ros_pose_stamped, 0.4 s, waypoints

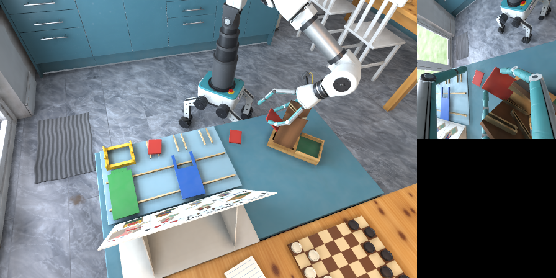R 415 -649 883, -58 2 -81, 81 4 -58, 80, tips 0 -60 200, 42 20 200, -29 15 200. Base. Camera 434 -1396 1572, -21 59 -78, 91 41 7
pose: {position: {x: 0.4153, y: -0.6490, z: 0.8828}, orientation: {x: -0.661, y: -0.685, z: 0.205, w: 0.228}}
gripper: {position: 0.0803}
thumb: {thumb_x: 0.0000, thumb_y: -0.0604, thumb_z: 0.1997}
index: {index_x: 0.0418, index_y: 0.0203, index_z: 0.2000}
middle: {middle_x: -0.0293, middle_y: 0.0146, middle_z: 0.2000}
base: {forward: 0.0000, left: 0.0000, turn_left: 0.000}

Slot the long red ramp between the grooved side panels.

pose: {position: {x: 0.4178, y: -0.6469, z: 0.8812}, orientation: {x: -0.666, y: -0.682, z: 0.201, w: 0.226}}
gripper: {position: 0.0654}
thumb: {thumb_x: 0.0000, thumb_y: -0.0595, thumb_z: 0.1990}
index: {index_x: 0.0302, index_y: 0.0172, index_z: 0.1990}
middle: {middle_x: -0.0180, middle_y: 0.0139, middle_z: 0.1982}
base: {forward: 0.0001, left: 0.0001, turn_left: 0.000}
